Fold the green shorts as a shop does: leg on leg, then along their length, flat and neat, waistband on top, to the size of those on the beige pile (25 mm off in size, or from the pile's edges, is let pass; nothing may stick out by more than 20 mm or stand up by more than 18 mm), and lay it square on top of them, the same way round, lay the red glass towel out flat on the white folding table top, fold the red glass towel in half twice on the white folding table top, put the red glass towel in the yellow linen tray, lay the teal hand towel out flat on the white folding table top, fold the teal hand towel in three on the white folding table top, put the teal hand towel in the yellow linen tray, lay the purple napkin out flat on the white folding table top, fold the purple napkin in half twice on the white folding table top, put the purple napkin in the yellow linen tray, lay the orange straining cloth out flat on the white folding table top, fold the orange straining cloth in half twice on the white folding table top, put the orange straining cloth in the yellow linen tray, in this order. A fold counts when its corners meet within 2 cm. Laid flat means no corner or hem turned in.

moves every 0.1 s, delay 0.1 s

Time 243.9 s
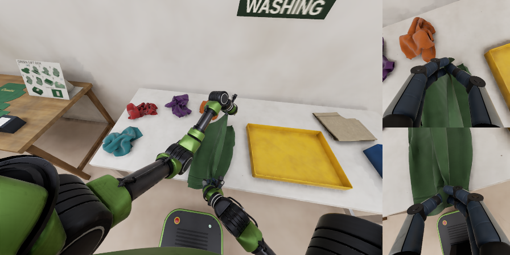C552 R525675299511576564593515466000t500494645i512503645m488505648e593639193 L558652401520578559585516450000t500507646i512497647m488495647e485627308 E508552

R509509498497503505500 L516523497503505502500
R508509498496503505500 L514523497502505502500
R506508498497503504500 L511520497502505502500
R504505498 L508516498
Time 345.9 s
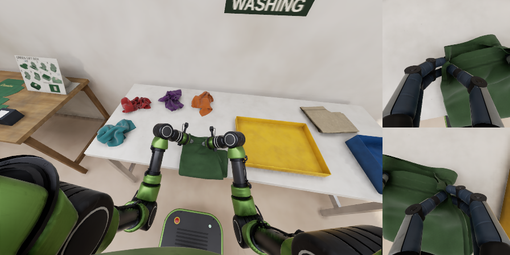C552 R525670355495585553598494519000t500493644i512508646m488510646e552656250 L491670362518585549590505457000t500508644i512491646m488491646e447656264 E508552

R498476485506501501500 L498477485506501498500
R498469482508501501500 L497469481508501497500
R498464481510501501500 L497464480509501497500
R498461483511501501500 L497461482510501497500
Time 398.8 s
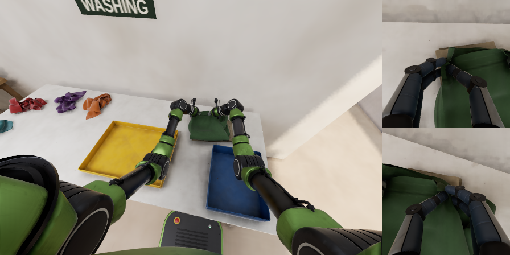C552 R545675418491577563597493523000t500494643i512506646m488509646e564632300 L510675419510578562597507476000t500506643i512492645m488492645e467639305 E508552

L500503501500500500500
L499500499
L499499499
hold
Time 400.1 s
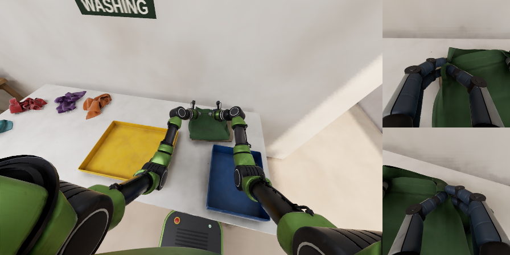C552 R546670418488558580597491521000t500494643i512506646m488509646e565640291 L511670419513558580597509477000t500506643i512492645m488492645e465646296 E508552

L500492497508500499500
Rt500524485i500479489m500480490 Lt500475485i500520490m500520490
Rt500522487i500481490m500482491 Lt500481489i500516493m500516493
Rt500516491i500486493m500487494 Lt500486493i500511495m500511495
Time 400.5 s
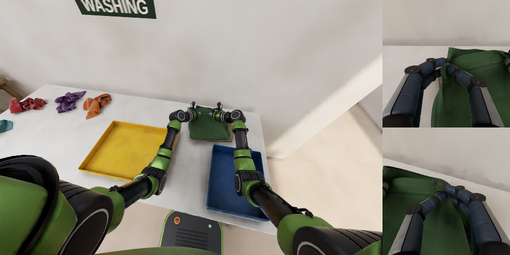C552 R546667418487551585597491520000t500494643i512506646m488509646e565643287 L511667418514551585597510478000t500506644i512492645m488492645e464648291 E508552

R500498499t500511495i500490496m500491496 Lt500488494i500509496m500509496
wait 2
R500500501501501500500 L500501500501500500500i500510496
R500503503 L500503502
R500506506 L500506504501500499500
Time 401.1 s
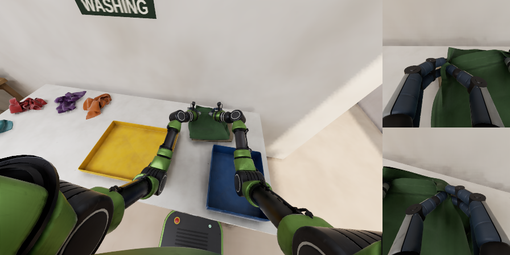C552 R546667418487550586598491520000t500494644i512507646m488510646e565643287 L511667418514550585597510478000t500506644i512491646m488491646e464648291 E508552

R501509508501500500500 L500508506501500499500
R501511509502500501500 L500510506
R501512508 L501511506501500500500
R501511507 L501511506
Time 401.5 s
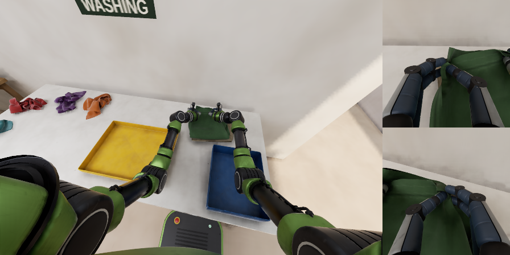C552 R546671421487549586598491519000t500494644i512507646m488510646e566641289 L511671421515549586597509478000t500506644i512491646m488491646e464647292 E508552

R501511507500500500500 L502511506500500500500
R501512506498500499500 L502512506499500500500
R501513506 L501513505498500500500
R501512505497501500500 L501513504497500500500
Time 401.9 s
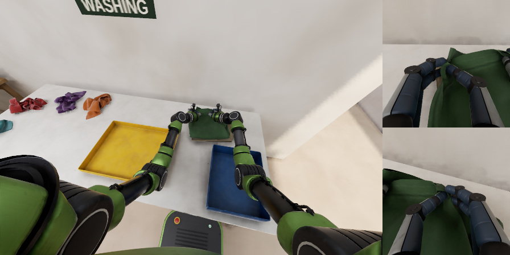C552 R547675424487549586598491520000t500494644i512507646m488510646e566639292 L512675423514550586597509478000t500506644i512491646m488491646e465646295 E508552

R500513502497500500500 L501513503497500500500
R499512499495500499500 L500512501495500501500
R498512496494500499500 L500512498494500501500
R498510495493500499500 L499509497494500501500
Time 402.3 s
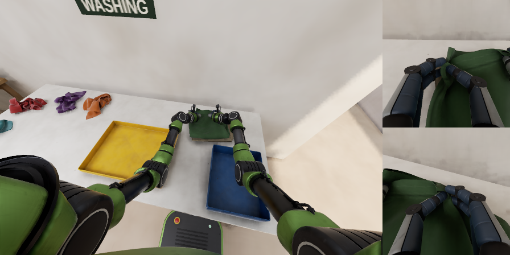C552 R547680425488553584598491520000t500494644i512507646m488510646e566636295 L512680424514554583597509478000t500506644i512491646m488491646e465644297 E508552

R498508494495500499500 L499507496495500501500
hold
hold
R499500498499500500500 L500500499499500500500
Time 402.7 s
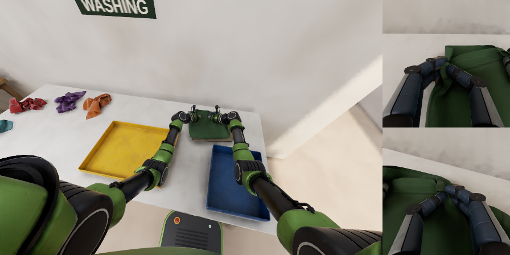C552 R546683423488558581598491520000t500494644i512507646m488510646e566636296 L512683424514558580597509477000t500506644i512491646m488491646e466644299 E508552

L500500499
hold
R500499499
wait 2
L500500499
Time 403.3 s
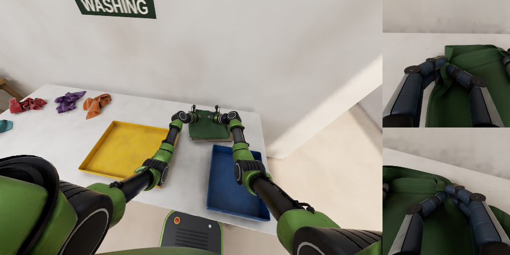C552 R546683423488558580598492520000t500494644i512507646m488510646e565636296 L512683424514559580597508477000t500506644i512491646m488491646e466643299 E508552

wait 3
R502499499t500510496i500491496m500491497
R503499499t500503498i500497498m500496498
R505499499t500491501i500507500m500505500
R506499499t500492502m500503501
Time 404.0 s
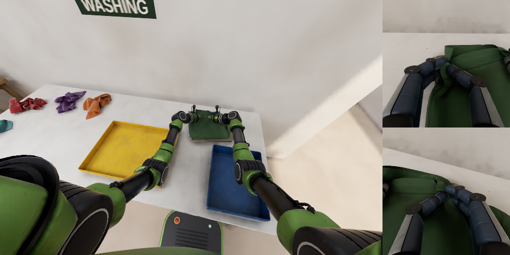C552 R547683423488558580598492520000t500494644i512507646m488510646e566636296 L512683424514559580597508477000t500506644i512491646m488491646e466643299 E508552

R506499499t500483502i500516501m500513501
R506498499t500490502i500507501m500505501
R506498499t500482500i500512500m500511500
R506497499t500490500i500503500m500503500
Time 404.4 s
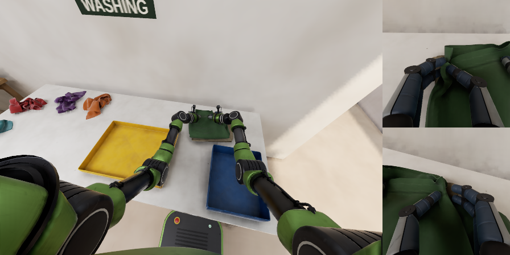C552 R549683423488558580598492520022t500480646i512519647m488519647e567635296 L512683424514559580597508477000t500506644i512491646m488491646e466643299 E508552

R505498499t500483499i500510500m500510500
R504498499t500490499i500504500m500505500
R503498499t500487499i500508500m500508500
hold
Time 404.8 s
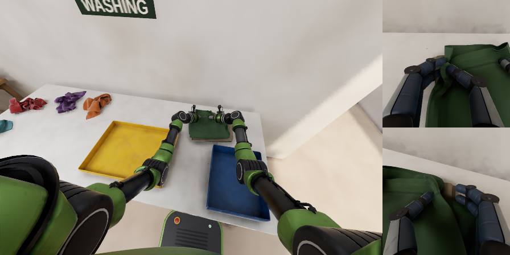C552 R551682423488558580598492520044t500465645i512526647m488526647e567635296 L512683424514559580597508477000t500506644i512491646m488491646e466643299 E508552

Rt500495500m500504500
Ri500497499m500497499
Rt500513499i500489498m500489498
R500498498t500526495i500480495m500480495
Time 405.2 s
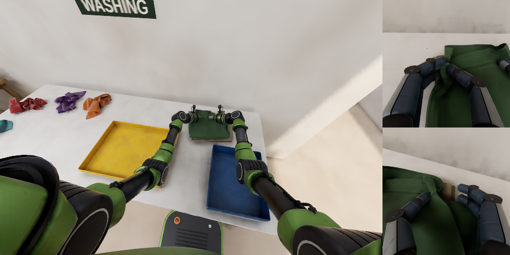C552 R551682423488558580598492520053t500459645i512529646m488529646e568635296 L512683424514559580597508477000t500506644i512491646m488491646e466643299 E508552

Rt500534490i500476492m500476492
R500498499t500525492i500481494m500481494
Rt500510498i500490498m500490498
Rt500496504i500499503m500499503
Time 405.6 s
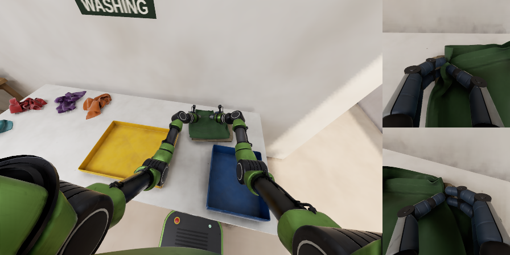C552 R551682423488558580598492520000t500491637i512505640m488505640e568635296 L512683424514559580597508477000t500506644i512491646m488491646e466643299 E508552

Rt500492506i500503504m500503504
Rt500492505i500504504m500504504
Rt500494504i500503503
Rm500502502
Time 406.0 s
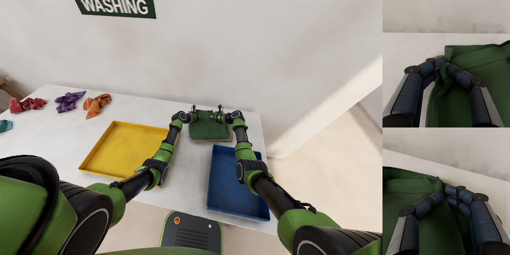C552 R551682423488558580598492520006t500484643i512507644m488507644e568635296 L512683424514559580597508477000t500506644i512491646m488491646e466643299 E508552

Rt500497501i500502501
Rt500498501i500501501
hold
Rt500498501
Rm500501501
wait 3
Rt500498500i500502500m500502500
Rt500493501i500511501m500510501
Rt500488501i500520501m500519501
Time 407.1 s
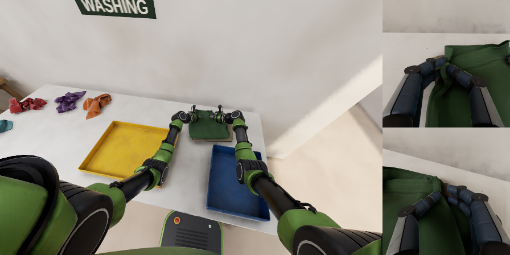C552 R551682423488558580598492520013t500480645i512510646m488510647e568635296 L512683424514559580597508477000t500506644i512491646m488491646e466643299 E508552

Rt500487500i500521500m500521500
Rt500489500
Rt500492499
Rt500494500
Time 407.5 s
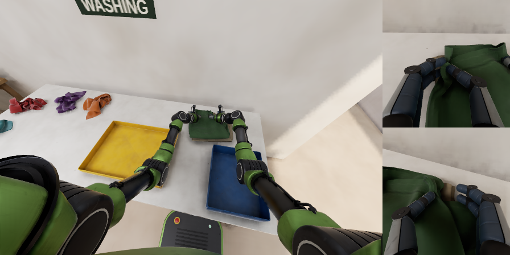C552 R551682423488558580598492520045t500468645i512530647m488530647e568635296 L512683424514559580597508477000t500506644i512491646m488491646e466643299 E508552

hold
Rt500498500
Ri500499500m500499500
Rt500507499i500495499m500494499
Rt500513498i500491499m500490498
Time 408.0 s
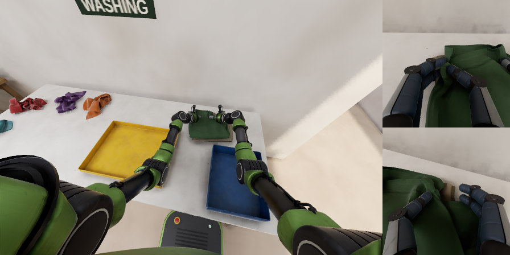C552 R551682423488558580598492520053t500463645i512532646m488533647e568635296 L512683424514559580597508477000t500506644i512491646m488491646e466643299 E508552

Rt500516497i500488498m500488497
Rt500511498i500491499m500491499
Rt500505500m500495500
Rt500500501i500498501
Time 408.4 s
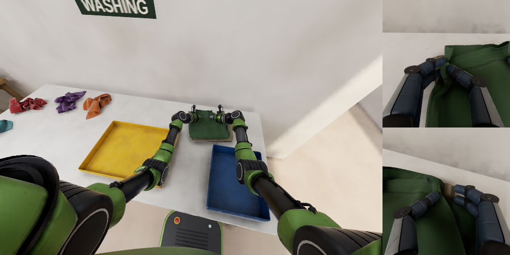C552 R551682423488558580598492520026t500478643i512521645m488521645e568635296 L512683424514559580597508477000t500506644i512491646m488491646e466643299 E508552

Rt500499502m500499501
Rt500498501m500500501
Rt500498501i500501501m500501501
Rt500494501i500507501m500507501
Rt500489501i500513501m500513501
Rt500488501i500513500m500514500
Rt500489500i500510500m500510500
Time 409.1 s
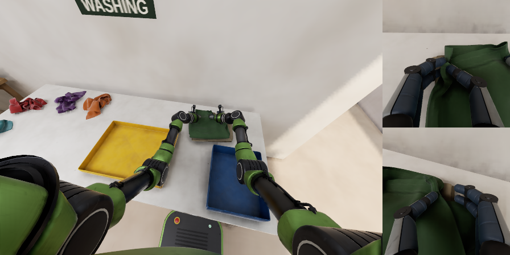C552 R551682423488558580598492520036t500473645i512525647m488525646e568635296 L512683424514559580597508477000t500506644i512491646m488491646e466643299 E508552

Rt500492500
Rt500494500
hold
hold
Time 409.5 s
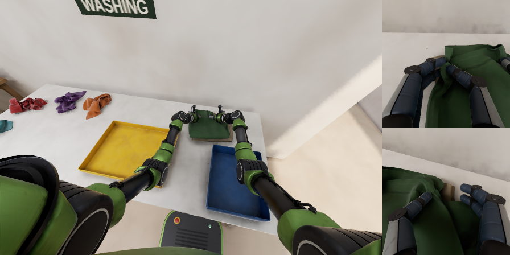C552 R551682423488558580598492520056t500461645i512535647m488535646e568635296 L512683424514559580597508477000t500506644i512491646m488491646e466643299 E508552

Rt500499500i500499500m500499500
Rt500507499i500495499m500495499
Rt500513498i500490499m500491499
Rt500516497i500488498m500488498
Rt500511499m500491499
Rt500505500i500495500
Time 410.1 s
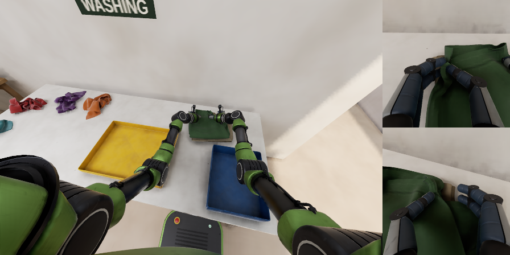C552 R551682423488558580598492520039t500471644i512527646m488528645e568635296 L512683424514559580597508477000t500506644i512491646m488491646e466643299 E508552

Rt500501501m500498501
Rt500499501m500499501
Rt500499501
Rt500498501i500501501m500501501
Rt500494501i500506501m500507501
Rt500489501i500512501m500513501
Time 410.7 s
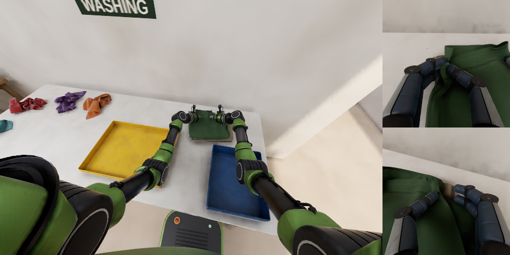C552 R551682423488558580598492520031t500475644i512523646m488523646e568635296 L512683424514559580597508477000t500506644i512491646m488491646e466643299 E508552

Rt500488501i500513501m500513501
Rt500489500i500510500m500510500
Rt500492500
Rt500494500
